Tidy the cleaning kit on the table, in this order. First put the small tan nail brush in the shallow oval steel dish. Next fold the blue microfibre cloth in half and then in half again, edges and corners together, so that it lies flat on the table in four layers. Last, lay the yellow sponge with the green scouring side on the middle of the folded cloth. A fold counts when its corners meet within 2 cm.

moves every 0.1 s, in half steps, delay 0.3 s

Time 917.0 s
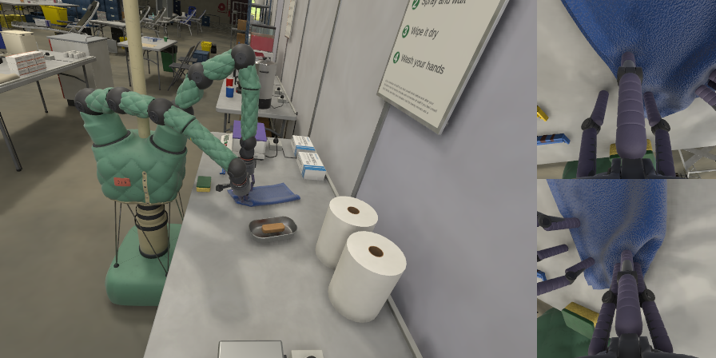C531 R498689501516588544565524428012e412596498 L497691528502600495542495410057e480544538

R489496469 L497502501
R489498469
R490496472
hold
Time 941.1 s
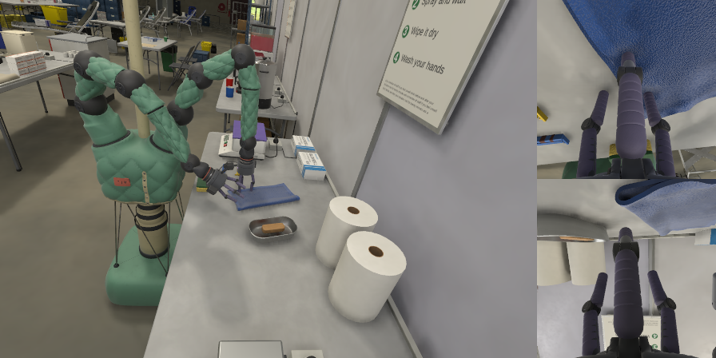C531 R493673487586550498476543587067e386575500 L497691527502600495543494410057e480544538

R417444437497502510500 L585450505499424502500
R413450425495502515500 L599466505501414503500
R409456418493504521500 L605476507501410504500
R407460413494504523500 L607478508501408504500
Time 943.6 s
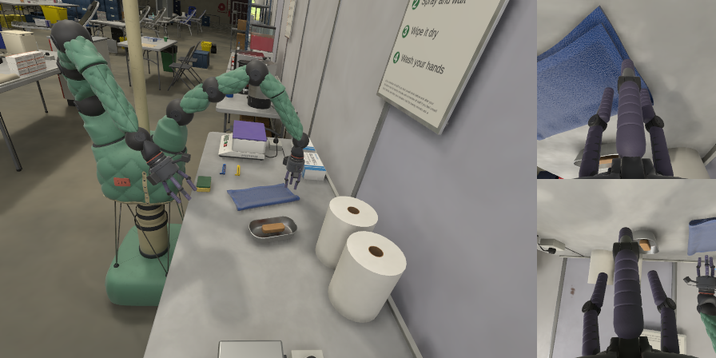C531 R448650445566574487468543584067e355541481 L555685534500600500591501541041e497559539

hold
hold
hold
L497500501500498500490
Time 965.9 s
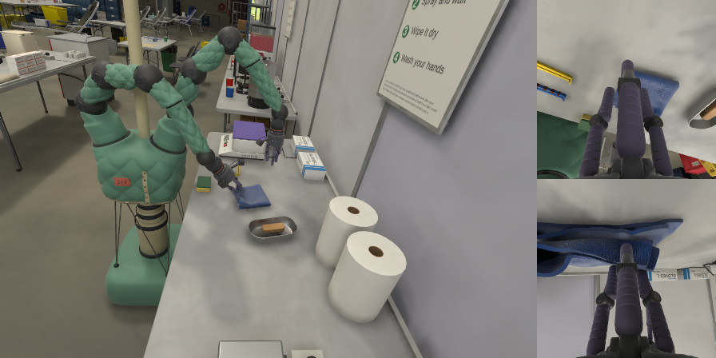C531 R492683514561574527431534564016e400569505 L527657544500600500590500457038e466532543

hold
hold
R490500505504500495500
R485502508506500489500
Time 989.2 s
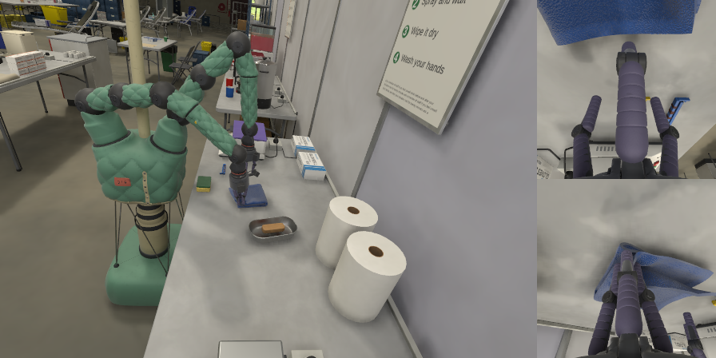C531 R495687494518598510405514528012e411580504 L500680545500600501412500452082e474535544

R498510499507500485500 L593490453499582502500
R497512501 L583492445497582501500
L565498431497580503500
R499504502 L548502417494580504500
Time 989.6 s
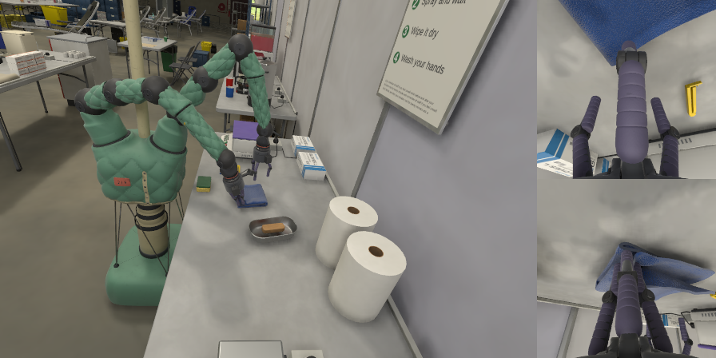C531 R495689494532593518408526529012e408577499 L519677537499600500400499503082e478538542

L532506403494580506500
R497500501 L518508394493580508500
L506514392493574508500
L496522398495564509500
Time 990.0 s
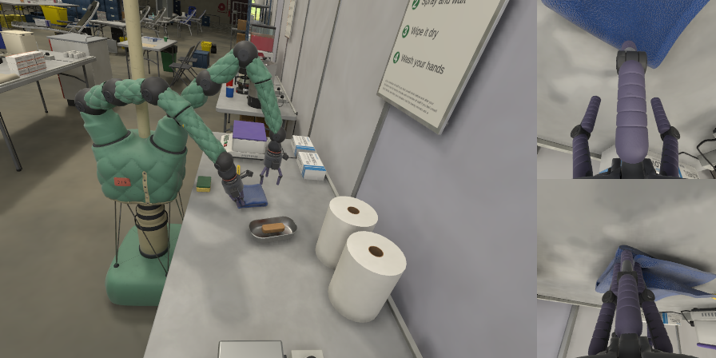C531 R495689494533593518408527529012e408578499 L527678525496600499410497544082e484543537

L486530415496546507500
L478534440
L480524466
L487512487
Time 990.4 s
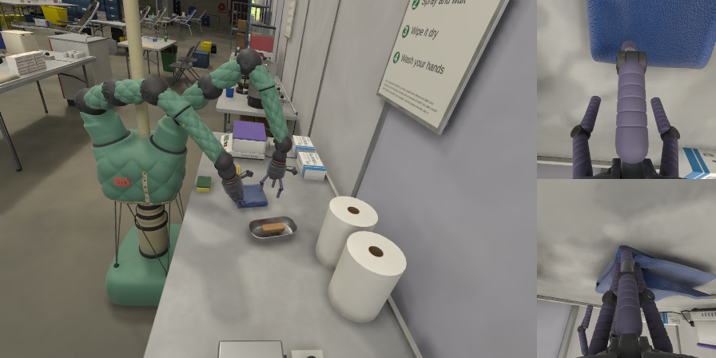C531 R495689494533593518408527529012e408578499 L528682507490600499434494575082e488549529

L494502498
hold
hold
L497508497
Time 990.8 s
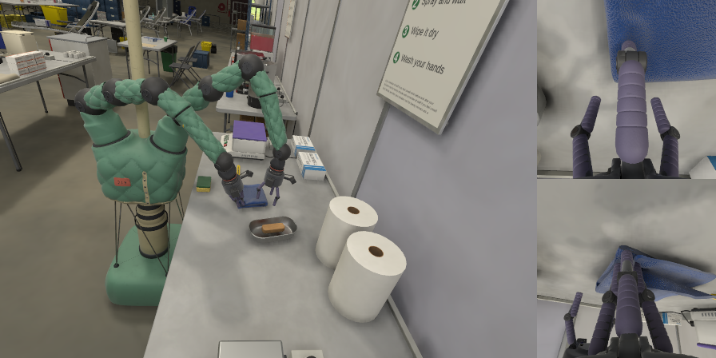C531 R495689494533593518408527530012e408578499 L525685503490599499437494578082e490551527

R499500502 L494520492
L497526491
L499522496
R497500501 L506510500
L510502503
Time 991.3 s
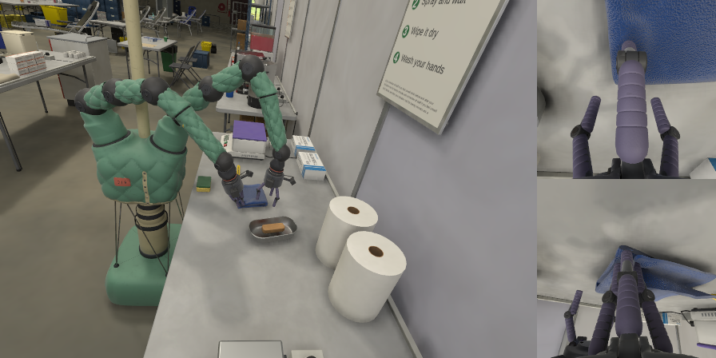C531 R495690494533593518408527530012e408578499 L525688502489599499437494578082e491553525

L513498504
L515496505
L515496507
L513496506
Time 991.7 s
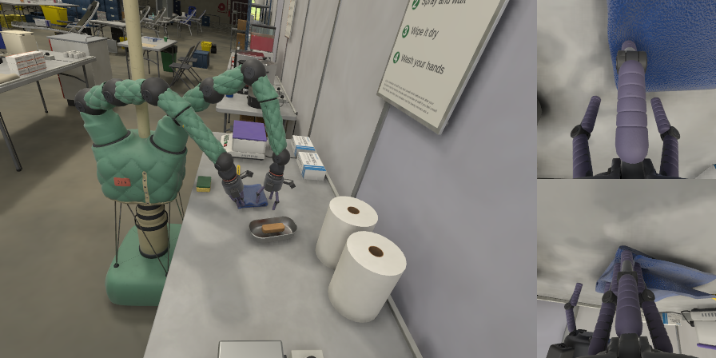C531 R495690494533593518408527529012e408578499 L526690501489599499437495578082e492555525

L509496505
hold
hold
L497498501
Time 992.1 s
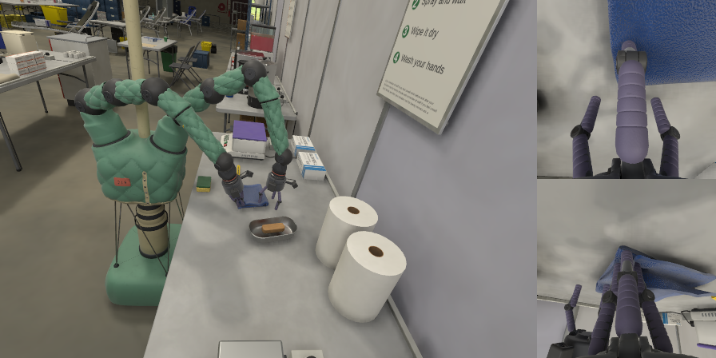C531 R495690494533593518408527529011e408578499 L529690502490599498437495578082e493556526

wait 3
L499498502
L501500503
L506502502
L508500502
L511498504
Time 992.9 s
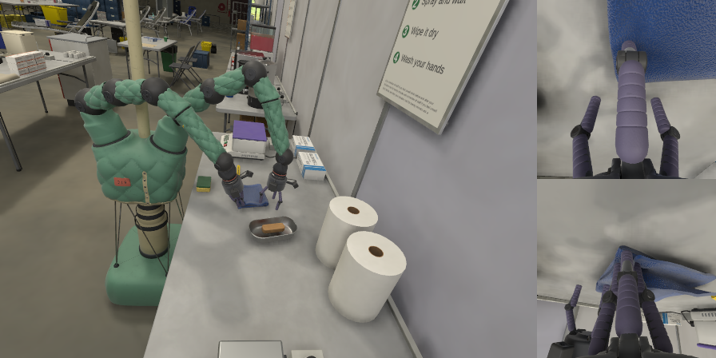C531 R495690494533593518408527529011e408578499 L529690502490599498437495578082e493556525

L511496506
L507496504
hold
hold
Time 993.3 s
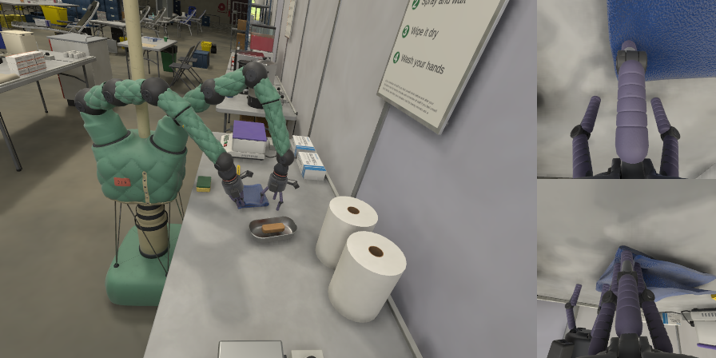C531 R495690494533593518408527530011e408578499 L531691503489599498437494578083e494557526

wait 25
R497492503500500500522
R495484503
R492478499
R489478496
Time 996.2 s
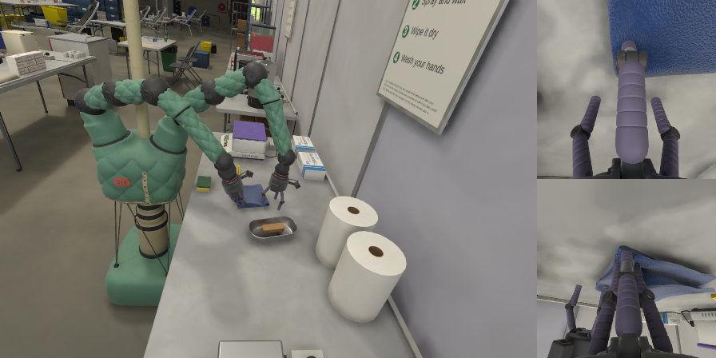C531 R495690494533593518408527530011e408578499 L532691503489599498437495578082e494557526

R485476493
R481476494
R479468493
R476462496501502498500
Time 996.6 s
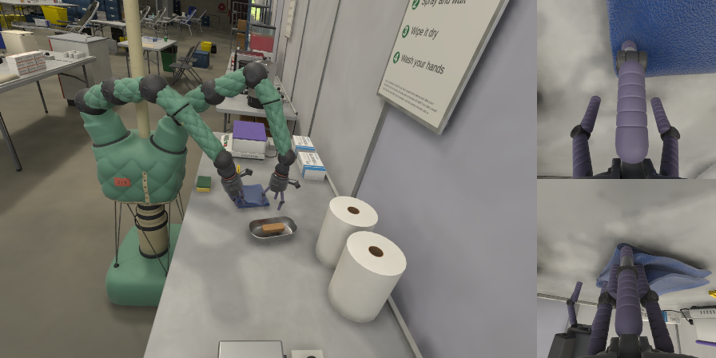C531 R493687493533593518408527530033e406575498 L532691503489599498437495578082e494557526

R473458506506508496500
R468462519513516492500 L499496502
R464468532520524485500 L499488502
R462472540523530482500 L499478502
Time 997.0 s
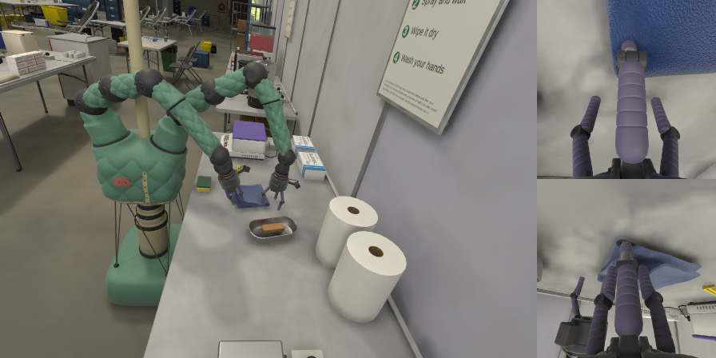C531 R490681492534592519409528531033e403569497 L532691503489599498437494578082e494557526

R461476542523532480500 L503468503
R464478541523530482500 L506462506
R469482536520526483500 L515456511
R476484528517520487500 L523448518
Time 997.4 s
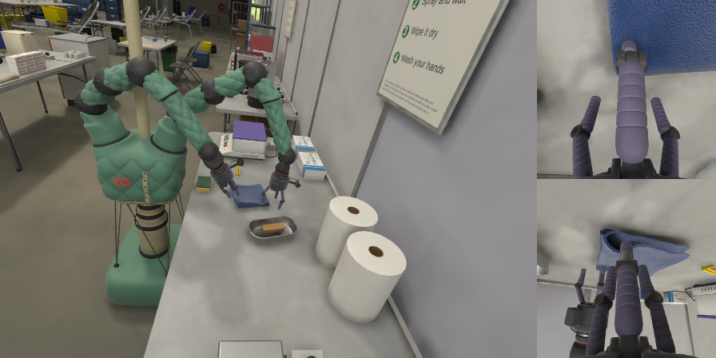C531 R484676498546586523418531548034e397560497 L532689503490599499437495578082e493555526

R484490518511514491500 L529448520
L525454519
L517470514
hold
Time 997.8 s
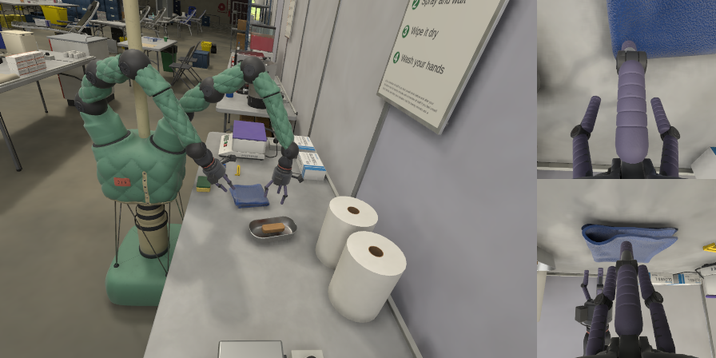C531 R479674503556579525428531562034e392557498 L535681505490599498437495578082e491552528

R497496501
hold
hold
R483482480500500500540 L497496501500502500520
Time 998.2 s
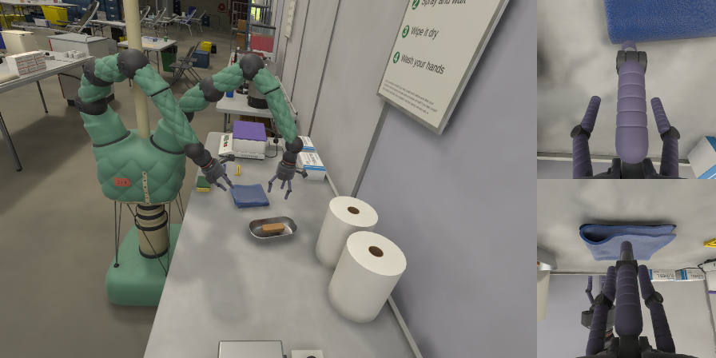C531 R479674503557579525429531563033e391557498 L538678507490599498437495578082e490550529

R470468457500500500540 L493496502500500500500
R453450426499500502540 L472492510501496498500
R439444409497502503540 L443488521501490496500
R430442399494504506540 L410486536504484495500
R420446396491506508540 L388484545504480495500
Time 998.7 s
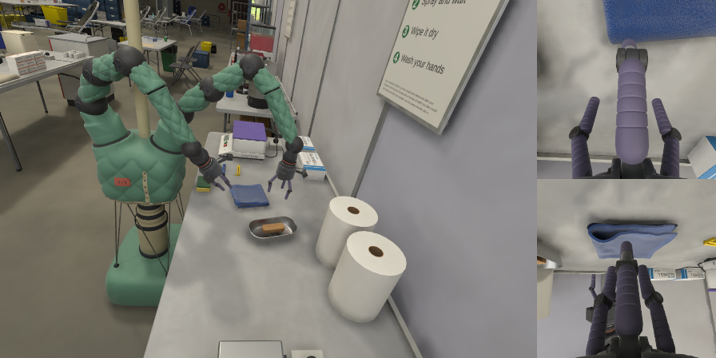C531 R475670497556579525429531563038e387554494 L537677507490599499437494577099e489550529

R416452397490506511531 L377482548506476496500
R412456395487508515500 L371482548506476496500
R412458395486508517500 L369484546505476497500
R410460395486510517500 L367486545505476497500
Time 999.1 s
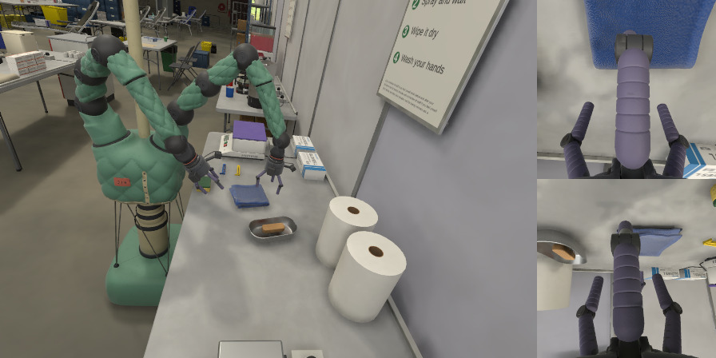C531 R463661479554582521429531564097e374546486 L520675514493600500429495570102e481540533

R410460395486510517500 L367488541504478499500
R410460395486510517500 L364490535504478501500e436472517
R412460397486508517500 L364492531503480503500e431480517
R415462400486508517500 L362496529503480503500e422488519
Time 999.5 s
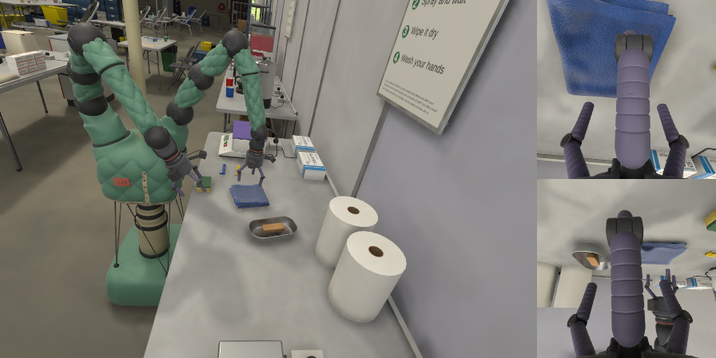C531 R448654461548587512430530565102e362541482 L498673521495600502419495559102e470532537

R429466416487508513500 L361496526504480506500e411496521
R445474436490506511500 L364498525504480506500e403498525
R468484464494504506500 L366504523503482505500e405506526
L372512523503486503500e419512524
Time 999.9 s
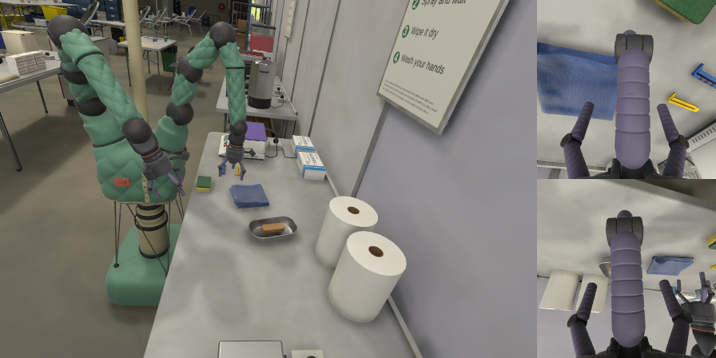C531 R434648444540591503431529566102e352538479 L474673525493600503413493549102e456529540

L395518518501492503500e444512517
L422520514e460516512
L453514508499498502500e486512504
Le496508501
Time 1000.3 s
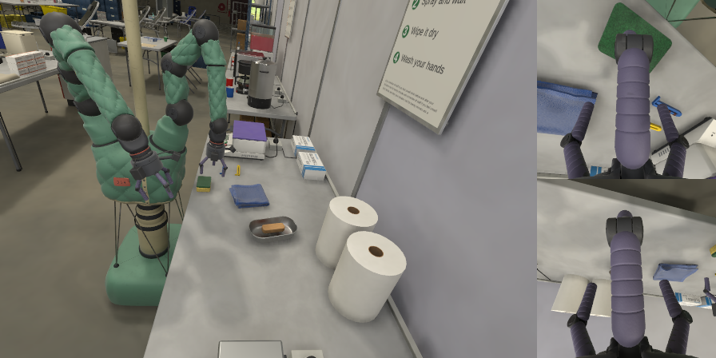C531 R430647439538593500431528567102e350537479 L453675529491600504409490540102e441530544

hold
hold
hold
L500516500
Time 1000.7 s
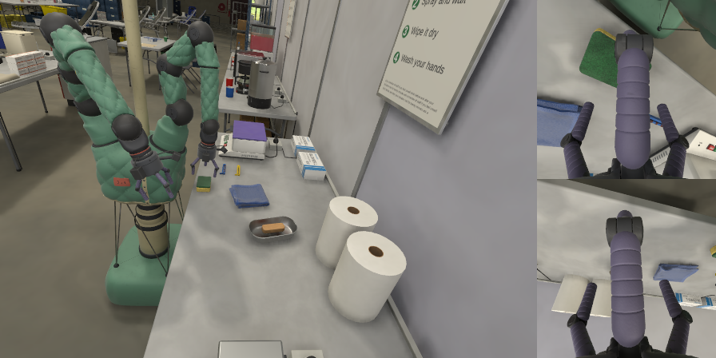C531 R431647439538593500431528567102e350537479 L447677530491599504409490540102e438532545

R497496501 L500536500500502500500
L500552500
L497556501
L495550503
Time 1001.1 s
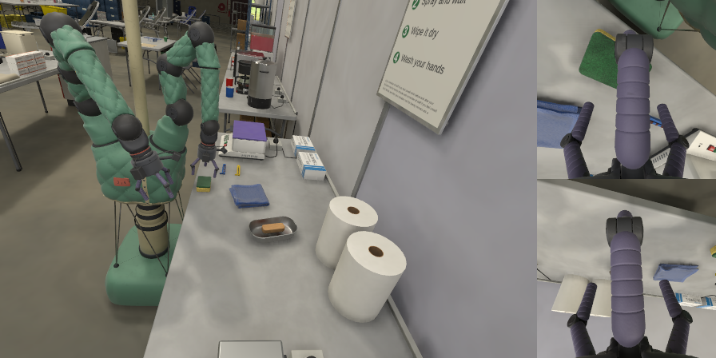C531 R430647439538593500431528567102e350537479 L447679530490599504409489540102e440534544

L495542503
L497524503
L499510502
hold
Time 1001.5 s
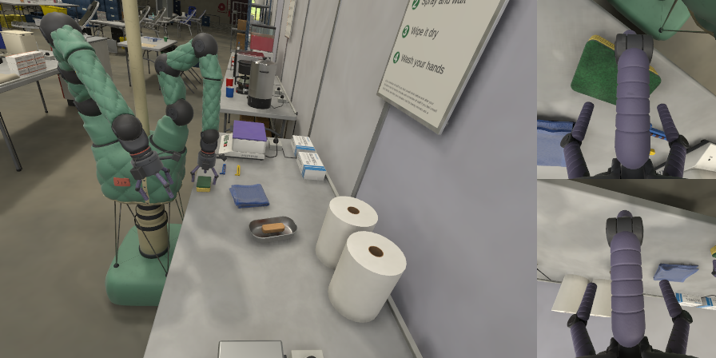C531 R431647439538593500431528567102e350537479 L447689530490599505409489540102e443543542

hold
hold
L497498501500500500460
L497498501500500500460
L497498501500500500460
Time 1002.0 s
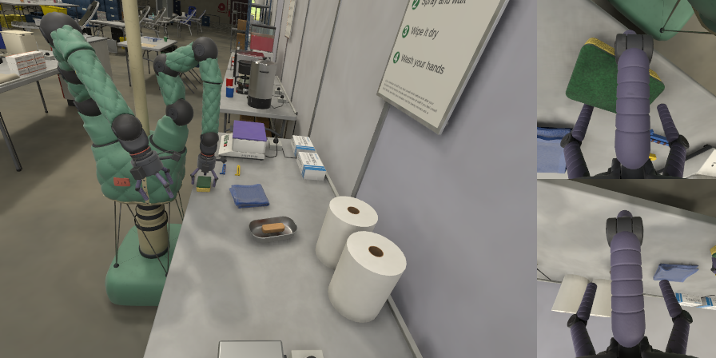C531 R430647439538593500431528567102e350537479 L447690530490599504409489540102e443544542

hold
L497496501500500500461
hold
hold
hold
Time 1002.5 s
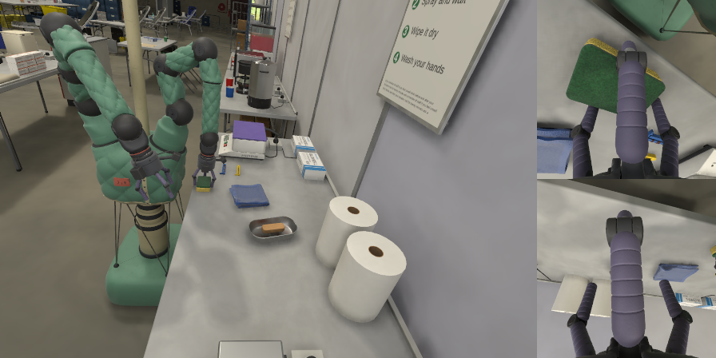C531 R430647439538593500431528567102e350537479 L447690530490599504409489540066e443544542

hold
hold
L499484502
L499460502
L504430501
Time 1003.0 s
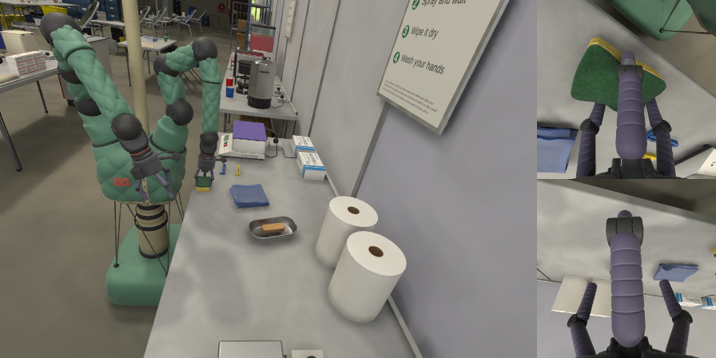C531 R431647439538593500431528567102e350537479 L447690530490599505409489540060e443544542

L515408499
L540412492500496500500e482432517
L575434483500492500500e510458503
L604462473500490500500e537486489
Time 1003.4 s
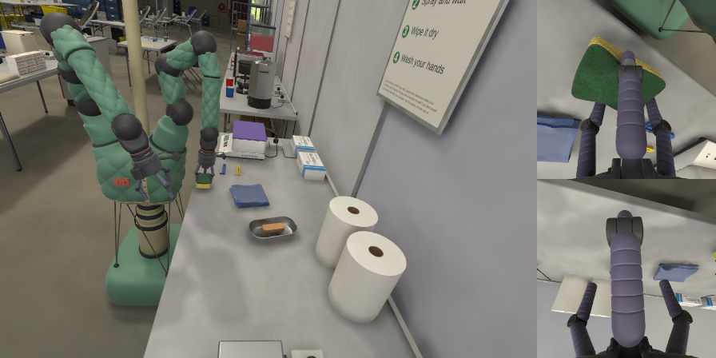C531 R430647439538593500431528567102e350537479 L448681530491599505409489540060e441535543

L621480470499488502500e566500478
L626490468500488500500e574514474
L626494470500488500500e571520475
L626494470499488497500
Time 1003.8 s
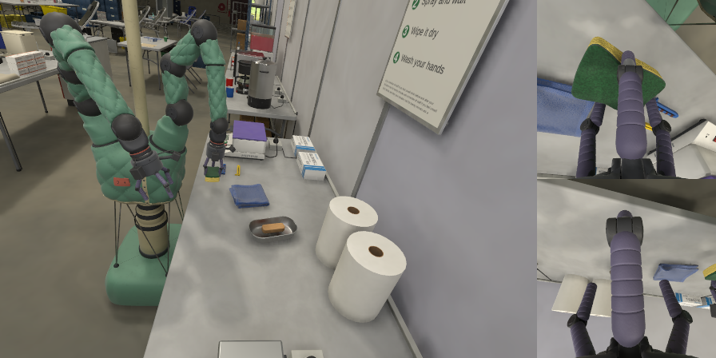C531 R431646439538593500431528567102e350537479 L463672526490599504407489536060e445530543

L626494470498488499500
L623498471499488497500
L619508472500488500500
L594528476501490498500
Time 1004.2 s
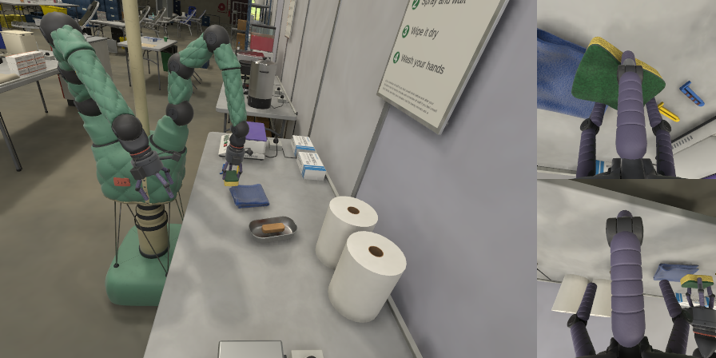C531 R430647439538593500431528567102e350537479 L485672520490599503405489529060e457533539

L557552485
L523564495
L502560501
L497540503
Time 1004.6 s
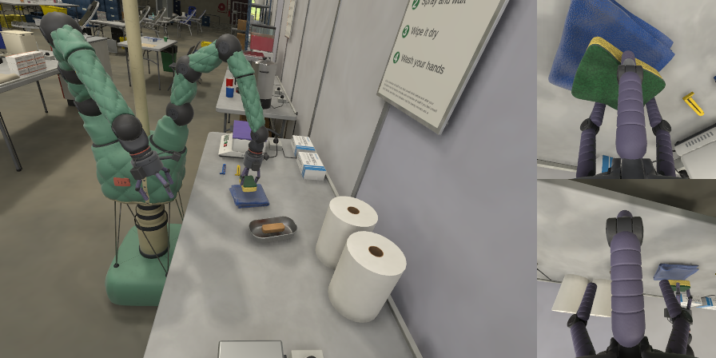C531 R431647439538593500431528567102e350537479 L503676516489599503403489523060e469540535

L495520503
hold
hold
hold
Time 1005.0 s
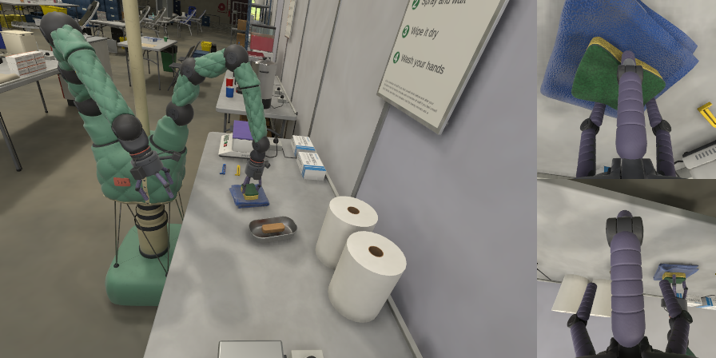C531 R430647439538593500431528567102e350537479 L503685516490599503403489523060e475546533

L499498502
L499498502500500500540
L499498502500500500540
L497498501500500500540
L497498501500500500540
L497498501500500500536
hold
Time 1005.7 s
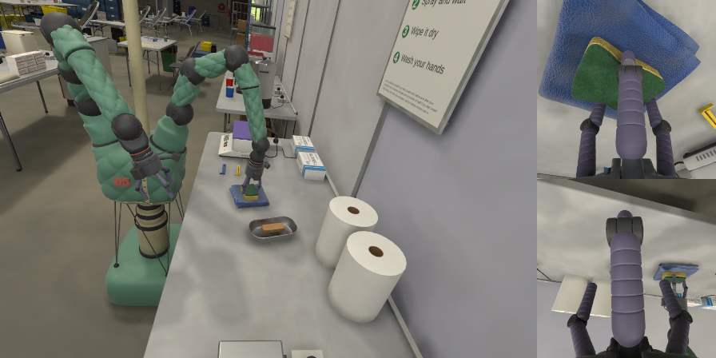C531 R431647439538593500431528567102e350537479 L503685516490599503403489523061e475546533

hold
hold
hold
hold
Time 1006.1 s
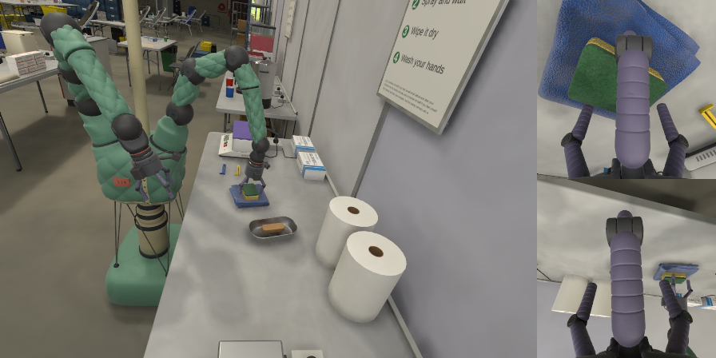C531 R431647439538593500431528567102e350537479 L503685516490599503403489523102e475546533

L499492502
L499472502
L499448502
L503420503
L506406506
L522398511
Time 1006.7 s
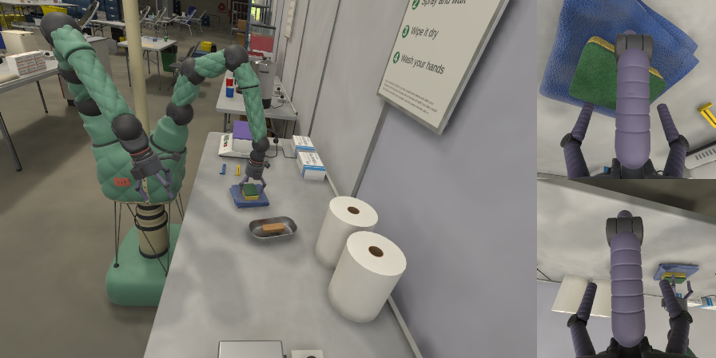C531 R431647439538593500431528567102e350537479 L503682516490599503403490523102e473544534

L539400517
L559404526
L570410531
L575414533
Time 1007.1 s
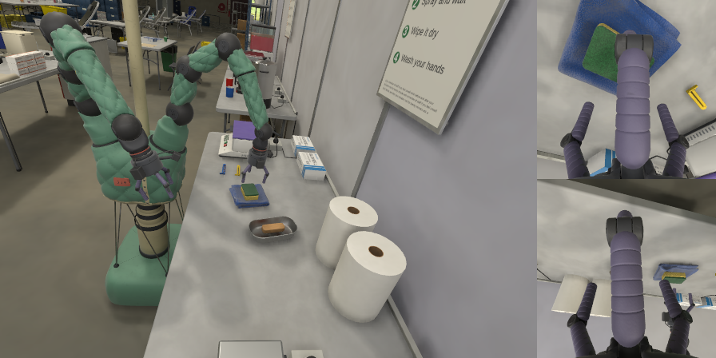C531 R430647439538593500431528567102e350537479 L507666517490599503403490523102e464535537

L572420532
L559434526
L544450521
L525470513
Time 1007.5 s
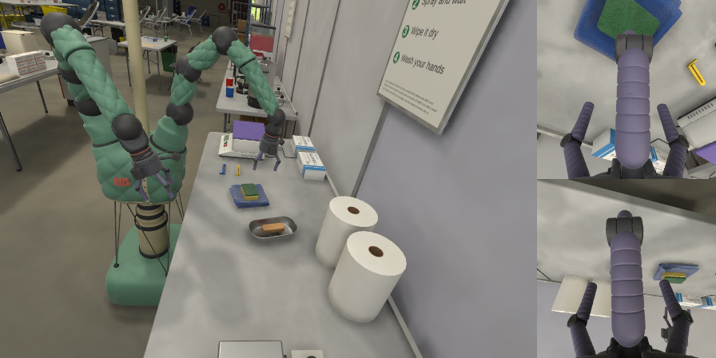C531 R431647439538593500431528567102e350537479 L519651522490599502403490523102e462532539

hold
hold
hold
hold
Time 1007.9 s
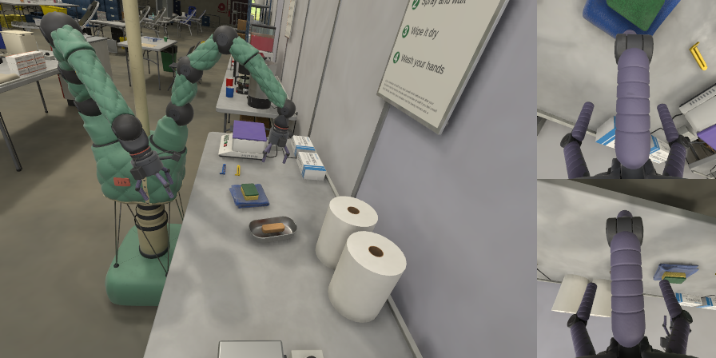C531 R431647439538593500431528567102e350537479 L525645525490599503403489523102e463532540

hold
L497498501
L496498501
hold
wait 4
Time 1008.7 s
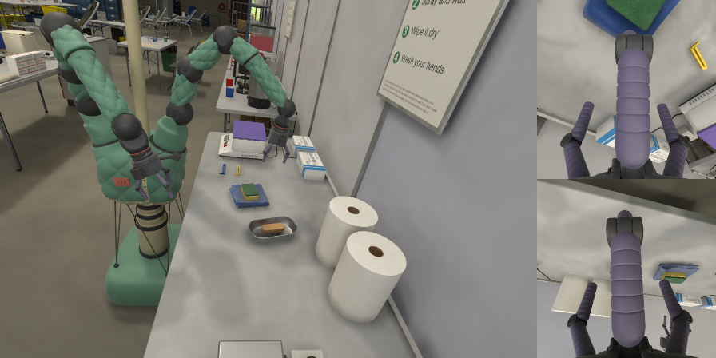C531 R431647439538593500431528567102e350537479 L525645525490599503403489523102e463532540

hold
hold
hold
hold
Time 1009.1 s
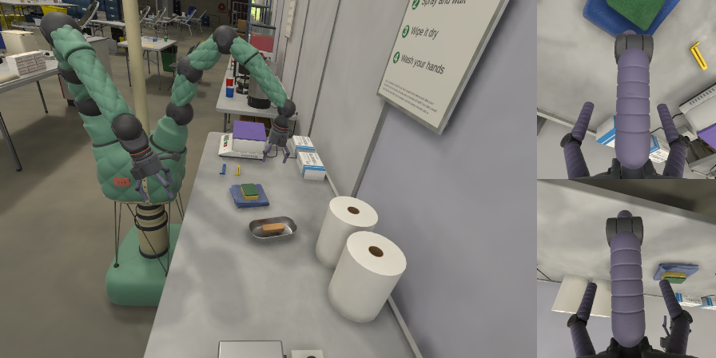C531 R431647439538593500431528567102e350537479 L525645525490599503403489523102e463532540

hold
hold
hold
hold
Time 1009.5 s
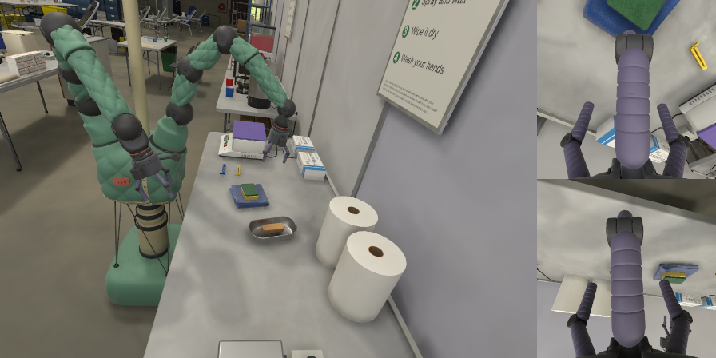C531 R431647439538593500431528567102e350537479 L525645525490599503403489523102e463532540

done
